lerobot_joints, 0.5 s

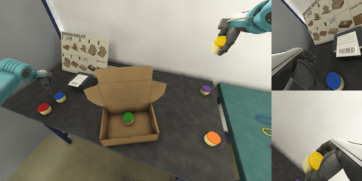R joints 94 52 -60 115 44 -96 63, 561 -276 1204, 34 -10 -93, 90 -24 36, 48, tips 15 13 124, 21 77 125, 4 76 125. L joints 39 57 -21 85 37 -70 39, 560 522 942, 5 2 -100, -86 -50 -5, 86, tips 15 3 124, 21 -97 126, 4 -97 126. Torso joints 318. Base. Head 4 46. Camera 145 6 1374, 69 5 -72, 7 -100 0
{"right_j1.pos": 94.5, "right_j2.pos": 51.8, "right_j3.pos": -60.2, "right_j4.pos": 115.4, "right_j5.pos": 44.2, "right_j6.pos": -96.4, "right_j7.pos": 63.2, "right_grip.pos": 50, "right_thumb_x.pos": 14.5, "right_thumb_y.pos": 13.4, "right_thumb_z.pos": 124.5, "right_index_x.pos": 21.4, "right_index_y.pos": 76.7, "right_index_z.pos": 125.4, "right_middle_x.pos": 3.8, "right_middle_y.pos": 75.9, "right_middle_z.pos": 125.2, "left_j1.pos": 39.2, "left_j2.pos": 57.2, "left_j3.pos": -20.9, "left_j4.pos": 85.4, "left_j5.pos": 36.7, "left_j6.pos": -70.3, "left_j7.pos": 39.2, "left_grip.pos": 89, "left_thumb_x.pos": 15.1, "left_thumb_y.pos": 3.5, "left_thumb_z.pos": 124.5, "left_index_x.pos": 21.4, "left_index_y.pos": -97.1, "left_index_z.pos": 125.7, "left_middle_x.pos": 3.9, "left_middle_y.pos": -97.1, "left_middle_z.pos": 125.7, "t1.pos": 317.8, "forward.pos": 0.0, "left.pos": 0.0, "turn_left.pos": 0.0, "pan.pos": 4.1, "tilt.pos": 46.1}

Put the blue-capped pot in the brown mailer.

{"right_j1.pos": 94.5, "right_j2.pos": 51.8, "right_j3.pos": -60.2, "right_j4.pos": 115.4, "right_j5.pos": 44.2, "right_j6.pos": -96.4, "right_j7.pos": 63.2, "right_grip.pos": 35, "right_thumb_x.pos": 16.5, "right_thumb_y.pos": 30.4, "right_thumb_z.pos": 122.5, "right_index_x.pos": 20.6, "right_index_y.pos": 65.3, "right_index_z.pos": 123.5, "right_middle_x.pos": 3.9, "right_middle_y.pos": 71.1, "right_middle_z.pos": 124.2, "left_j1.pos": 33.3, "left_j2.pos": 52.7, "left_j3.pos": -22.3, "left_j4.pos": 79.8, "left_j5.pos": 31.2, "left_j6.pos": -60.5, "left_j7.pos": 41.2, "left_grip.pos": 75, "left_thumb_x.pos": 15.3, "left_thumb_y.pos": -4.4, "left_thumb_z.pos": 124.6, "left_index_x.pos": 21.3, "left_index_y.pos": -89.7, "left_index_z.pos": 125.7, "left_middle_x.pos": 4.0, "left_middle_y.pos": -90.3, "left_middle_z.pos": 125.7, "t1.pos": 317.8, "forward.pos": 0.0, "left.pos": 0.2, "turn_left.pos": 0.0, "pan.pos": 4.1, "tilt.pos": 46.1}
